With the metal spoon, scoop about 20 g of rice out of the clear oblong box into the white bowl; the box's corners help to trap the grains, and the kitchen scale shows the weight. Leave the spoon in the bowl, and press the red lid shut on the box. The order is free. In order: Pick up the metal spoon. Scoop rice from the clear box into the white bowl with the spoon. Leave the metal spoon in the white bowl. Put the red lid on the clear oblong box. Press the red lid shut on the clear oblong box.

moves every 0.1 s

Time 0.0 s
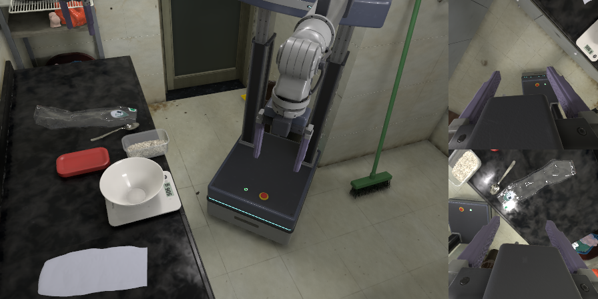C544 R388632524500600500409500542080e412570534 L534632381500600500409500541080e545570404

R501499500500500500460 L501499500
R501499498498501502460 L504499501498500501500
R502498493495504504460 L509499503494499502500
R504497489492506506500 L515498506490498504500
R504495485490508509461 L519496508487498505500
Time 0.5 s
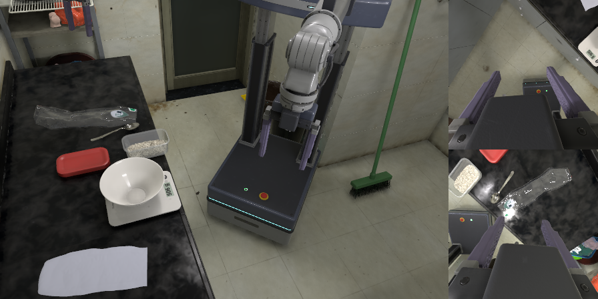C544 R389632520493599492412498548060e415570535 L539632382496599490408501540080e549570410

R504493482488510510500 L522494509486497506500
R504491482487510510500 L523492508485497506500
R504490482488509511500 L523490508484497506500
R504487481488509511500 L522488508484498506500
R504485482487510510500 L522486508485498506500
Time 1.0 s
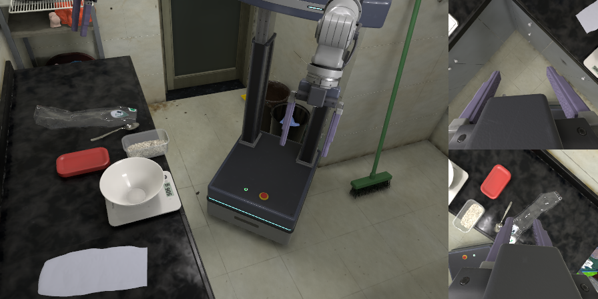C544 R391627510472592473423495564034e430570538 L550627387487592462406502535080e565570432

R504483482487510510500 L522484508485497505500
R504482483488510511500 L522482509485497505500
R504480483488509511500 L522480509485497506500
R503478483487509510500 L523478508485497506500
R503477482487510510500 L523476508485497506500
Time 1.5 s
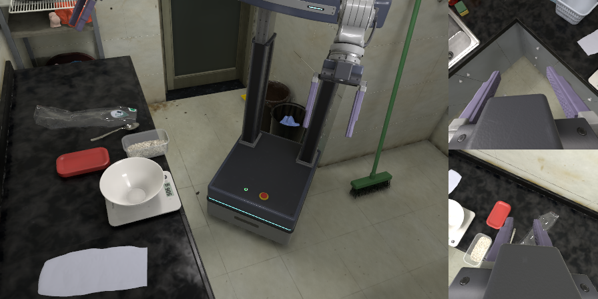C544 R393618501450577460437499577034e445570538 L562617392482576438404501529080e580570453

R504476482488510511500 L522475509485497506500
R504474484488510511500 L523474509485497506500
R503477487489508509500 L520476508487498505500
R502482490492506507500 L515481506490499503500
R501489493495504504500 L508488503494499502500
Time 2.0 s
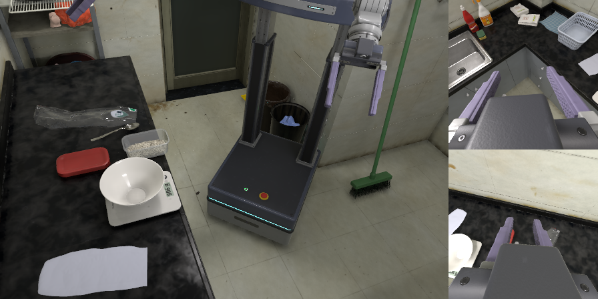C544 R395607494433560456449505586034e457570535 L572606396479558422403500526080e591570469

R501495497498501502500
hold
L500499500
R500499500
hold
hold
L501499500500500500500
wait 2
L500499500
R501500500 L500500500
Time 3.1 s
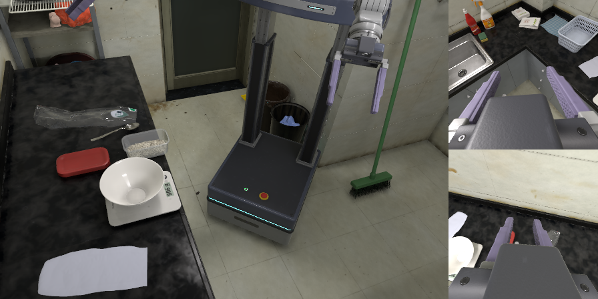C544 R395607494432559456449506586034e458570535 L572606396479557421403499525080e591570470

R501503500e501504500 L500503500e499504500
R500507499e500508500 L500507500e500508500
R500511499e500512500 L500511500e500512500
R500514500e500515500 L500514500e500515500
R501517500e501518500 L500518500e500518500
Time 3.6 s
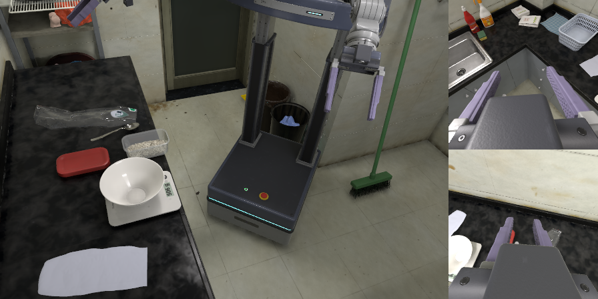C544 R395611493432559456449506586034e458574535 L572610396479557421403499525080e591574470

R500521500e500521500 L501521500e500521499
R500524500e499522499 L501524500e500522499
R500527500e498522499 L500527500e499522498
R501527500e498522499 L500527500e499522497
R500526500e499522499 L500526500e499522498
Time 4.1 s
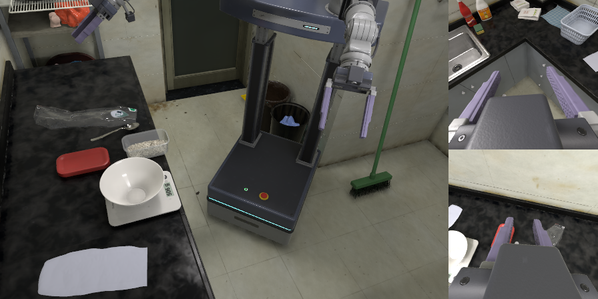C544 R395625493433560456449506586034e457586535 L572624396479559422403499525080e591586469

R500525500e499522499 L501525500e500522499
R500524500e500522500 L500524500e500522500
R501524500e501522500 L500524500e500522500
R501525500e500522500 L500525500e500522499
R500525500e499522500 L501525500e500522499
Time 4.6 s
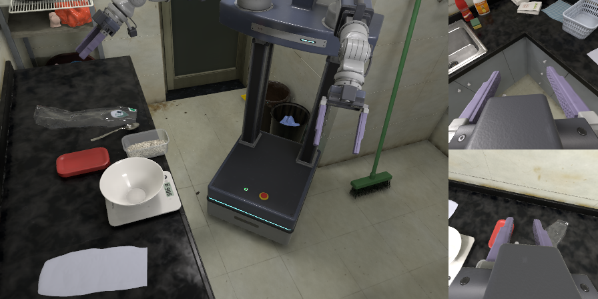C544 R395637493433560456449506586034e457599534 L572636396479559422403499525080e591599469

R500525500e499522500 L501525500e500522499
R500525500e500522500 L500525500e500522499
R501524500e500522500 L500524500e499522500
R501524500e500522500 L500524500e500522500
R500524500e500522500 L500524500e500522500
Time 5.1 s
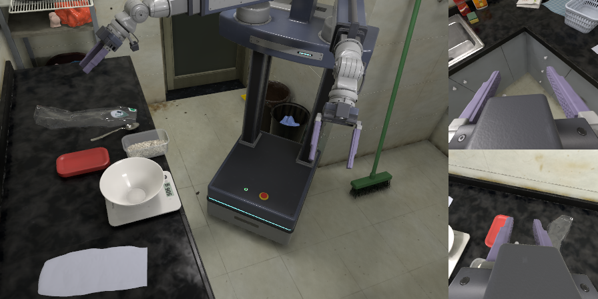C544 R395650493433560456449506586034e458611535 L572649396479559422403499525080e591611469

R500524500e499522500 L500524500e500522499
R500525500e499522500 L500525500e500522499
R500525500e500522500 L501525500e500522499
R500524500e500522500 L501525500e500522499
R501524501e500522500 L500524500e500522500
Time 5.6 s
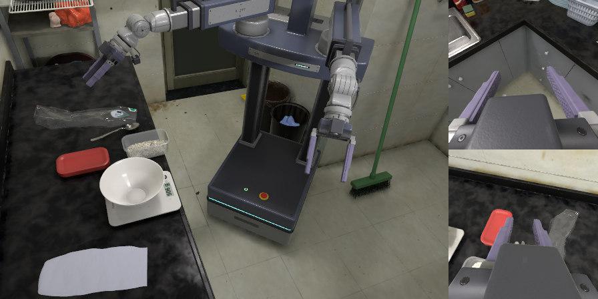C544 R395663493433560456449506586034e457624534 L572662396479559422403499525080e591624469

R501524501e500522500 L500523500e500522500
R500525500e499522499 L500524500e500522499
R500525499e499522499 L501525500e500522499
R500525500e499522499 L500525500e500522499
R500524500e500522500 L500524500e500522499
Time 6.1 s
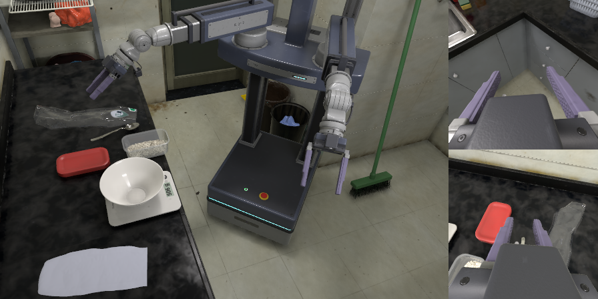C544 R395676493433560456449506586034e457636534 L572675396479559422403499525080e591636469

R500524500e500522500 L500524500e500522499
R501524500e500522500 L501524500e500522500
R501524500e500522500 L501525500e500522499
R500524500e500522500 L500524500e500522499
R500522500e500522500 L500522500e500522500
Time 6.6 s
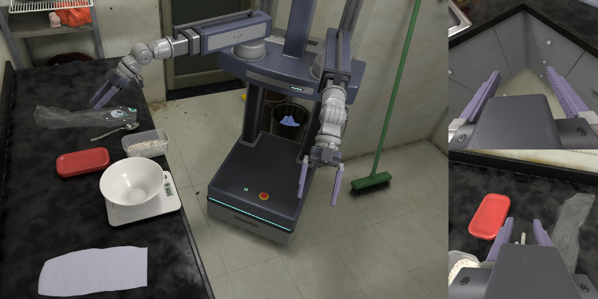C544 R395688493433560456449506586034e457649535 L572687396479559422403499525080e591649469

R500518500e502522501 L500518500e500522502
R500514500e502517501 L500514500e500517502
R500509500e501511500 L500510500e500511500
R500505500e500506500 L500505500e500506500
hold
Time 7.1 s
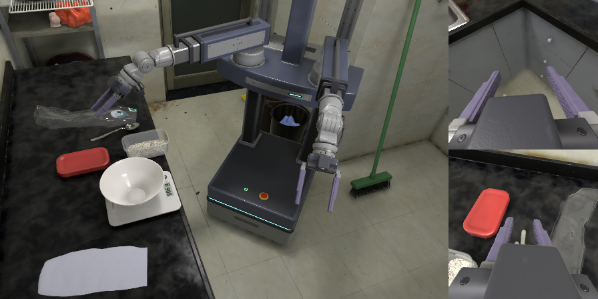C544 R395694493432559456449506586034e458657535 L572693396479557421403499525080e591657470

hold
R501500500
R501506500502500496500
R502514501504500493500
R502522501507500488500
R503527502509500485500
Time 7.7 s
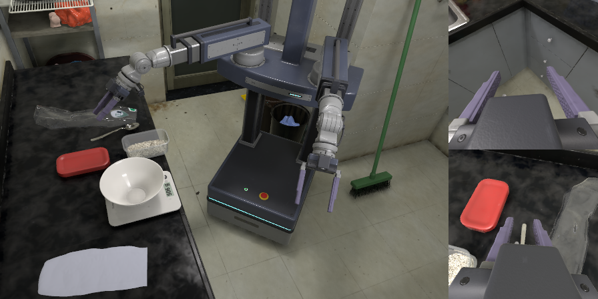C544 R395699494439568459449506586034e455657533 L572693396479557421403499525080e591657470

R502527502510500484500
R503525502510500484500
R504523502510500484500
R504520502510500484500
R504518502510500483500
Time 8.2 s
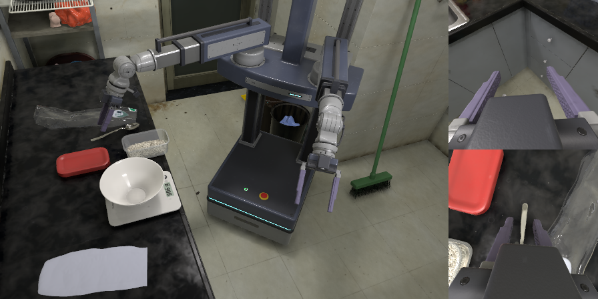C544 R397712495461589474451504587034e442657525 L572693396479557421403499525080e591657470

R504516502510500483500
R504512502510500484500
R504509502510500484500
R504507503509500484500
R504504503509500484500
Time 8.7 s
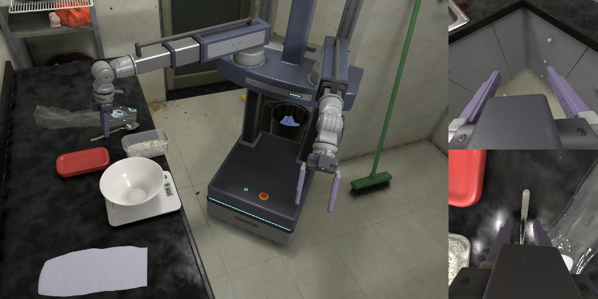C544 R399719496490599492452502588034e426657515 L572693396479557421403499525080e591657470

R504501503510500483500
R505498502510500483500
R504495502510500484500
R504493502509499485500
R503492502507499488500
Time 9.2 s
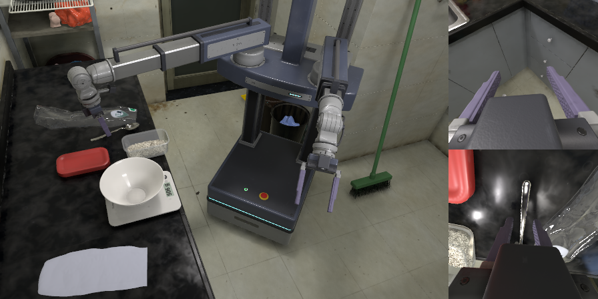C544 R401718497519598510452501588034e410657505 L572693396479557421403499525080e591657470

R503493502505500491500
R502495501503500495500 L501499500
hold
hold
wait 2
R500500500 L500500500
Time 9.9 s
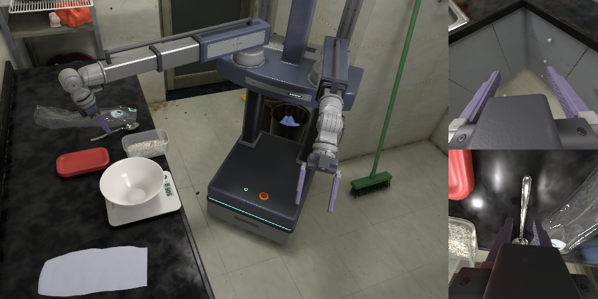C544 R402717498527595515451500587034e406657502 L572693396479557421403499525080e591657470

R500501500 L500501500
R500502500 L501502500
R500502500 L501502500
R501502500 L500502500
R501503500 L500503500
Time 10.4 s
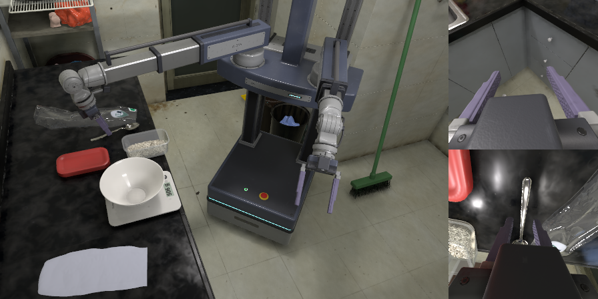C544 R401718498527595515451500587034e406658502 L572694396479557421403499525080e591658470

R501504500 L501504500
R500504500 L501504500
R500504500 L500504501
R500504500 L500504501
R500503500 L500504500
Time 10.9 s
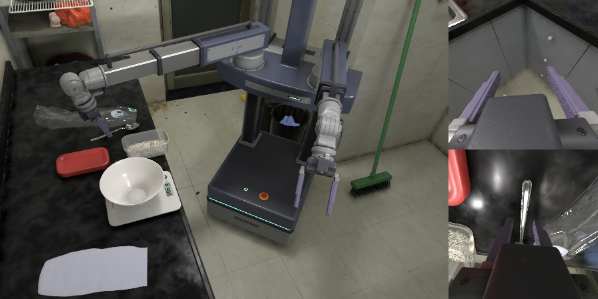C544 R401721498527595515451500587034e406661502 L572697396479557421403499525080e591661470

R501503500 L501503500
R501503500 L501503500
R500502500 L501502500
R500501500 L500501500
L500501500
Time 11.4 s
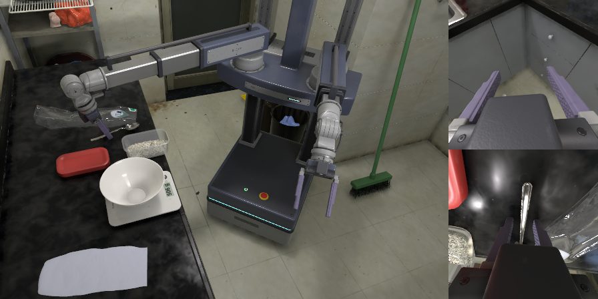C544 R401722498527595515451500587034e406663502 L572699396479557421403499525080e591663470

R501500500
hold
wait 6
R501499501
R502499501500500500466
hold
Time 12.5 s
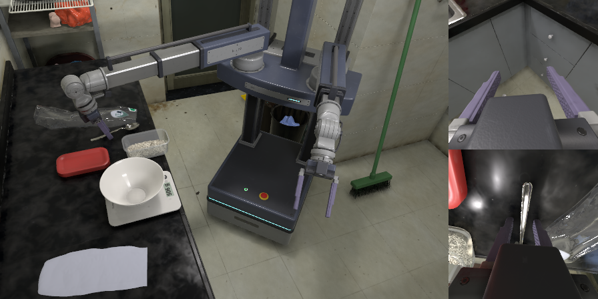C544 R402723498527595515451500587034e406663502 L572699396479557421403499525080e591663470

hold
hold
hold
hold
hold
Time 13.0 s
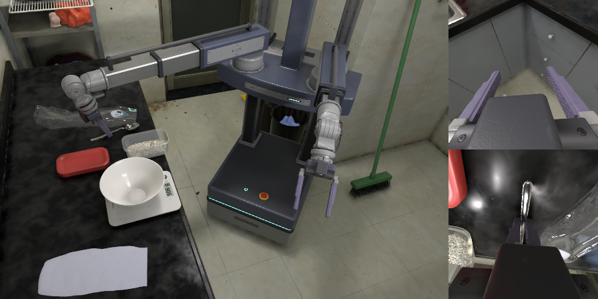C544 R402723498527595515451500587008e406663502 L572699396479557421403499525080e591663470

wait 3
R500497500 L500498500
R500492500e500494500 L500493500e500494500
R501485501e500487500 L501486500e500487500
R501478501e500481500 L501479500e500481501
R500473500e498478499 L501473500e501478502
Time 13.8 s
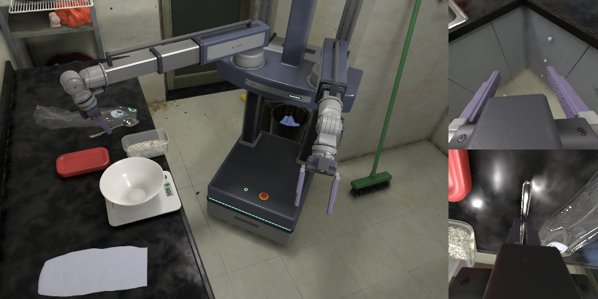C544 R402717498527595515451500587008e406658502 L572694396479557421403499525080e591658470

R500470500e496477498 L500470500e501477503
R501471500e497478498 L500472500e501478502
R501471500e498478499 L500473500e500478501
R501470500e498478499 L501473500e500478501
R500470500e498478499 L501473501e500478501
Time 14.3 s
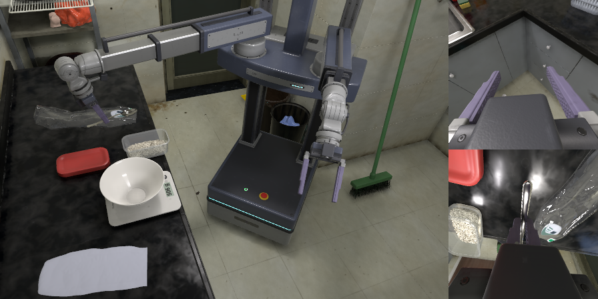C544 R402704498528595516451500587008e406645502 L572680396479556420403499525080e591645470

R500471500e499478500 L501474500e500478501
R500472500e500478500 L500475500e500478500
R501471500e500478500 L500475500e500478500
R501473500e501478500 L501476500e500478500
R501478500e503478502 L501481500e500478498
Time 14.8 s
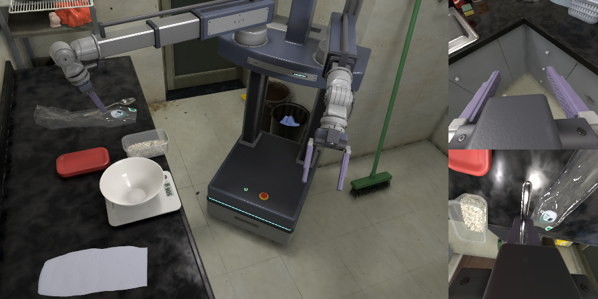C544 R402693498528595516451500587008e406633502 L572669396479556420403499525080e591633470

R500487500e502487502 L501489500e499487498
hold
hold
hold
hold
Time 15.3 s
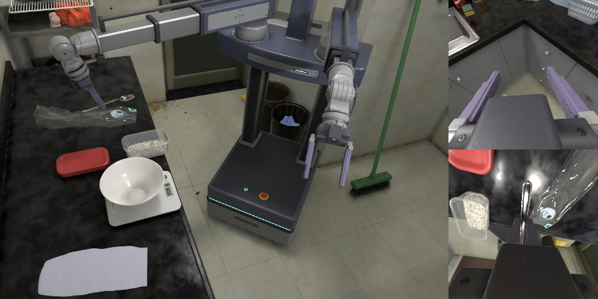C544 R402689498527595515451500587008e406629502 L572665396479557421403500525080e591629470

R501501496499502504500
R501504491498504508500 L500499500
R503505486496505513500
R503505482495506516500
R504503481495506517500
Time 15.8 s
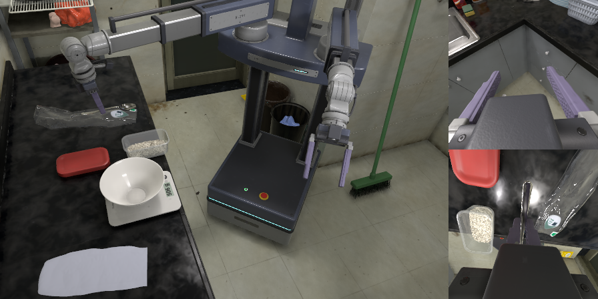C544 R403691492511599508458497591008e416629502 L572665396479557421403499525080e591629470

R505501481495506517500
R507498482494506517500
R508496483494506517500
R510493483494507517500
R511491482495507517500
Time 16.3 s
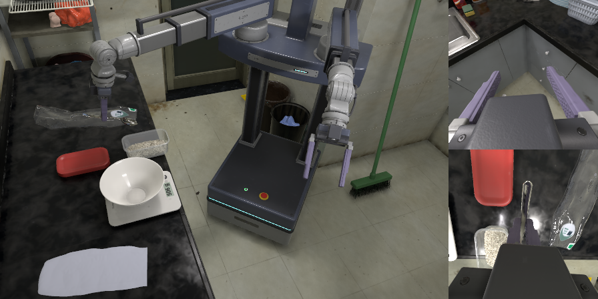C544 R407691483480598498470496595008e438629500 L572665396479557421403499525080e591629470

R512488482495506517500
R513486483495506517500
R514483484495506517500
R514481484495506517500
R513483486495505514500
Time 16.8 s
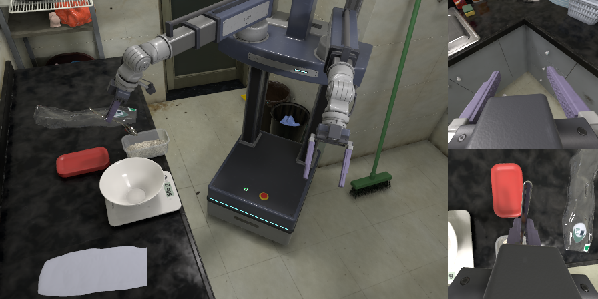C544 R414683474450586493483498599008e461629497 L572665396479557421403499525080e591629470

R510487489496504510500
R505492494498502505500
hold
hold
R500499501500500500500
hold
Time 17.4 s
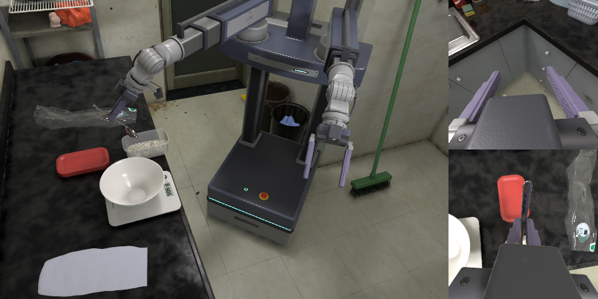C544 R416680471442581492487500599008e468629496 L572665396479557421403499525080e591629470

R500504501e500505500 L500504501e500505500
R500512500e500513500 L500512501e500513500
R500520500e499519500 L500520500e500519499
R500525500e498522500 L500525500e500522498
R500528500e497523500 L500528500e499523497
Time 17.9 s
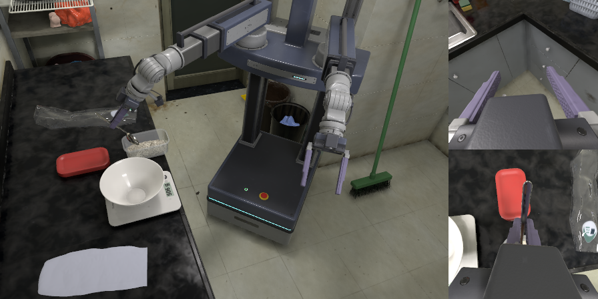C544 R416689471442581492487500599008e468637496 L572675396479558421403499525080e591637470

R501526500e498522500 L500526500e500522498
R501522501e501522500 L500522500e500522500
R501515501e503518501 L501514500e501518502
R500506500
hold
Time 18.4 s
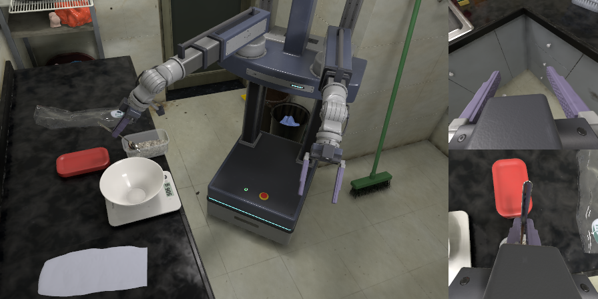C544 R416697471442581492487500599008e468647496 L572682396479557421403499525080e591647470

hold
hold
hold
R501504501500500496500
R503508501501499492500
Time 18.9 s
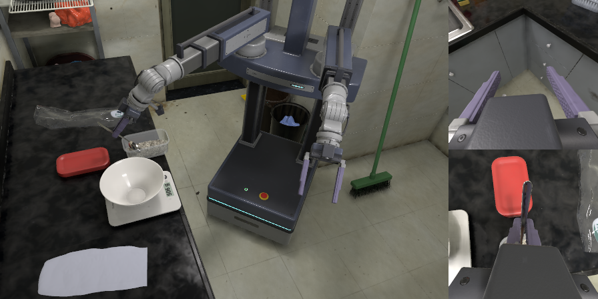C544 R417698471445583492487500599008e467646496 L572682396479557421403499525080e591646470

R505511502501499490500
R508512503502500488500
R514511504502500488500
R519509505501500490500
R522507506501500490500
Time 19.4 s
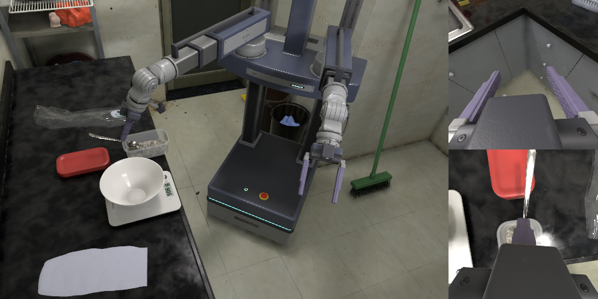C544 R423704473462592495486500599000e463646496 L572682396479557421403499525080e591646470

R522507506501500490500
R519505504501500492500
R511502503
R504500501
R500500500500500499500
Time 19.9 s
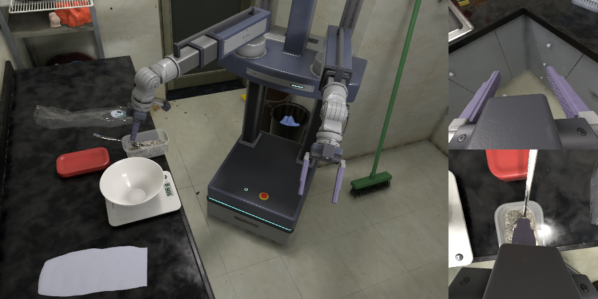C544 R430706475471596496486500599000e464646497 L572682396479557421403499525080e591646470

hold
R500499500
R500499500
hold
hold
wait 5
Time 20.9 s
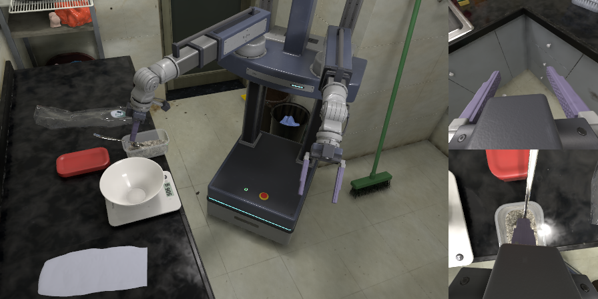C544 R430706474471596496486500599000e463646497 L572682396479557421403499525080e591646470

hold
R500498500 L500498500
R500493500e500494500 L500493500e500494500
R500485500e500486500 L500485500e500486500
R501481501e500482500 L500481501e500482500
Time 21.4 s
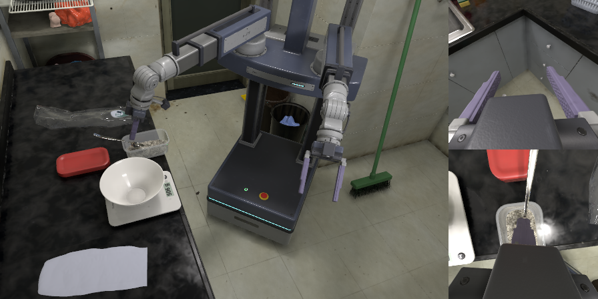C544 R430703474471596496486500599000e463643497 L572680396479557421403499525080e591643470

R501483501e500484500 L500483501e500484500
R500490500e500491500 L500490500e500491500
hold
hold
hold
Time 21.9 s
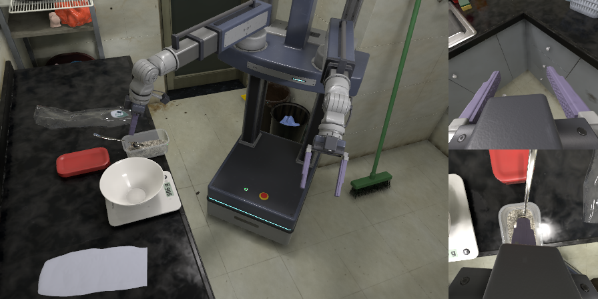C544 R430699474471596496486500599000e463639497 L572675396479557421403499525080e591639470

hold
R486501499500501497534
R471503498501502493500
R464504497501502492500
R466503498501501493500
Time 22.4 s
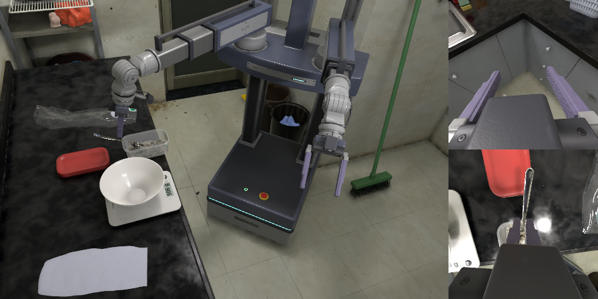C544 R418701473480598498488500599014e450639494 L572675396479557421403499525080e591639470

R480501500500501495500
R493499500
hold
hold
R501499500
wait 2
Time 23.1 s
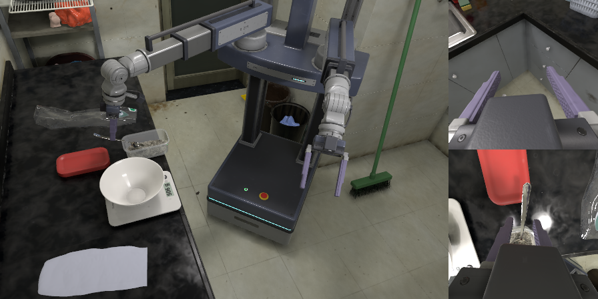C544 R415701473483598498489500599034e443639493 L572675396479557421403499525080e591639470

hold
hold
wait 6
L501500500
R500500500 L501501500
R500501500
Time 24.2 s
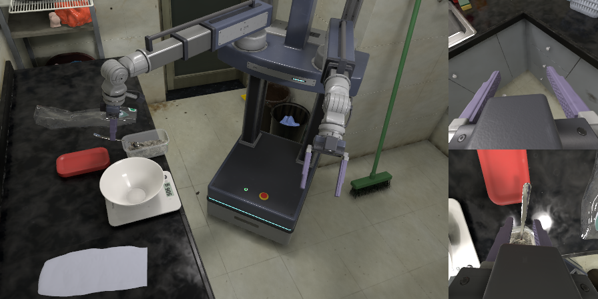C544 R415701473483598498489500599034e443639493 L572675396479558421403499525080e591639470

R500502500 L500502501
R500503500 L500503501
R500504501 L500504500
R501504501 L500504500
R501503500 L500504500
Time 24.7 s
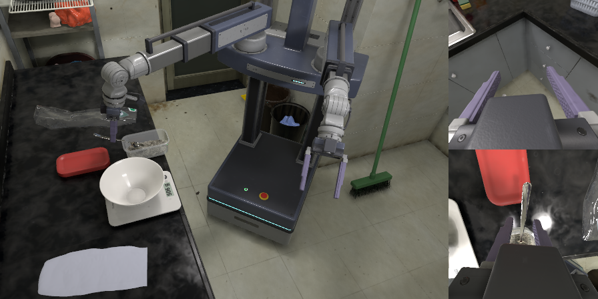C544 R415703473483598498489500599034e443641493 L572677396479557421403499525080e591641470

R500503500 L501504500
R500504500 L501504500
R500504500 L500504500
R500503500 L500503500
R500503500 L500503500
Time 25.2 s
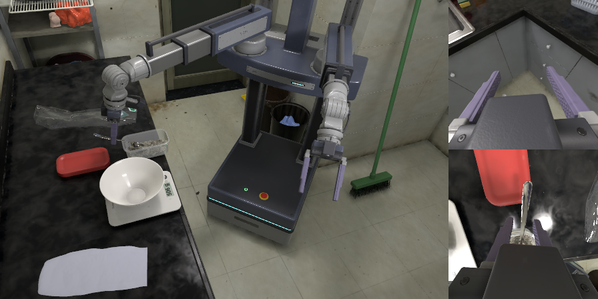C544 R415705473483598498489500599034e443644493 L572680396479557421403499525080e591644470

R501502500 L501503501
R501502500
L500501500
R500500500
hold
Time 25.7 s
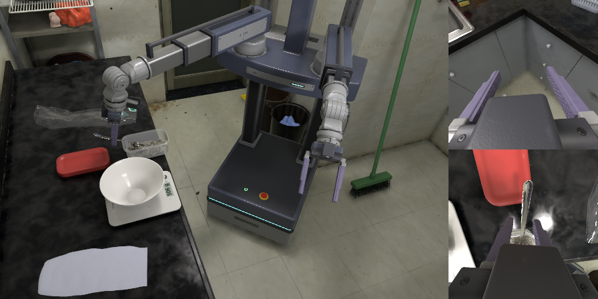C544 R415707473483598498489500599034e443645492 L572681396479557421403499525080e591645470

hold
hold
hold
R500499501500500500466
hold
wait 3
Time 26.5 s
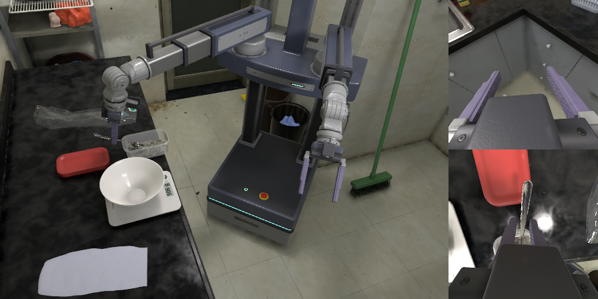C544 R415707473483599498489500599022e443645493 L572681396479557421403499525080e591645470

hold
hold
hold
hold
hold
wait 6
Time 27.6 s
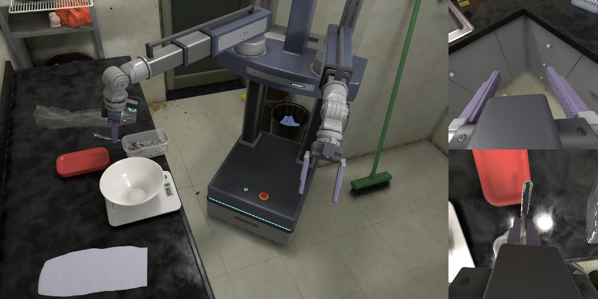C544 R415707473483598498489500599008e443645493 L572681396479557421403499525080e591645470

hold
hold
hold
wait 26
R502498499500500503500
R505497499500499505500
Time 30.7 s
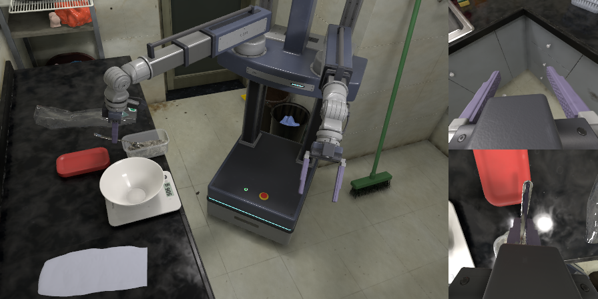C544 R415707473480598498489500599008e444645493 L572681396479557421403499525080e591645470

R508496499500499507500
R509495500499499508500
R510494499499499509500
R511493499499498509500
R515495501
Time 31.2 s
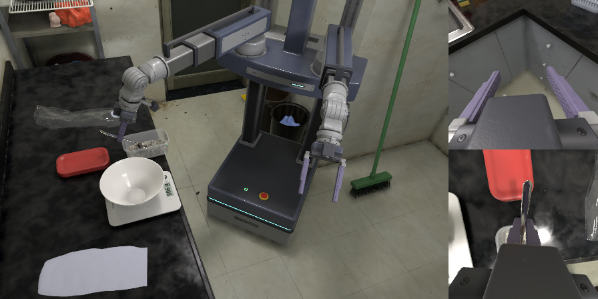C544 R420704473467594495486500599008e456645494 L572681396479557421403499525080e591645470

R521498503
R525502504501500497500
R525504504501500494500
R517503503501500494500
R510502502
